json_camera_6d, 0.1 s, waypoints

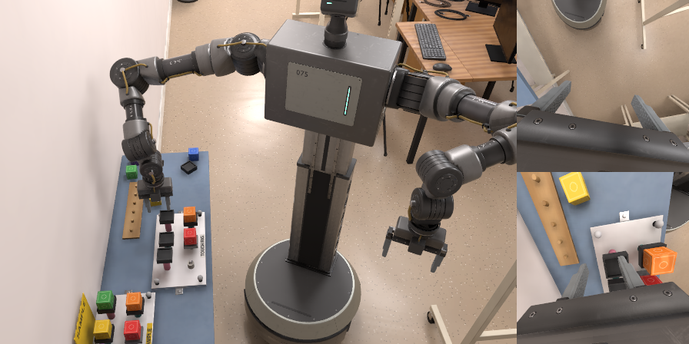R -343 122 1649, -2 72 70, 99 -10 13, 54. L 380 219 1202, -2 72 70, 93 27 -26, 110. Base. Camera 1359, 2 -72 -70
{"right": {"position": [-0.343, 0.122, 1.649], "rotation": [-0.161, -0.689, 0.707, 0.987, -0.097, 0.131], "gripper": 0.054}, "left": {"position": [0.380, 0.219, 1.202], "rotation": [0.378, -0.640, 0.669, 0.926, 0.274, -0.261], "gripper": 0.110}, "base": [0.000, 0.000, 0.000]}

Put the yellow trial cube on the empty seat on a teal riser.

{"right": {"position": [-0.369, 0.075, 1.709], "rotation": [-0.210, -0.683, 0.700, 0.978, -0.138, 0.159], "gripper": 0.054}, "left": {"position": [0.380, 0.219, 1.202], "rotation": [0.378, -0.640, 0.669, 0.926, 0.274, -0.261], "gripper": 0.110}, "base": [0.000, 0.000, 0.001]}
